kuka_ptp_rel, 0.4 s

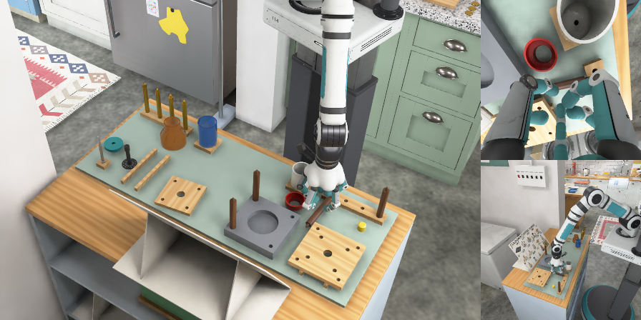R joints -46 51 99 0 30 -70, 428 390 71, 0 0 -100, -45 89 0, 25, tips 0 -19 139, 16 -5 116, 10 14 116, -16 22 147, -25 -8 109. Torso joints 878. Base. Camera 1360 1018 1333, -50 -50 -71, -72 69 2

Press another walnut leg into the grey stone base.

PTP_REL {A1 0.63, A2 0.69, A3 -2.16, A4 0.10, A5 1.74, A6 1.09}
GRIP(25.7)
SET_thumb({thumb_x 0.0, thumb_y -0.1, thumb_z 1.4})
SET_index({index_x -0.2, index_y 0.0, index_z 0.9})
SET_middle({middle_x 0.1, middle_y 0.1, middle_z 1.1})
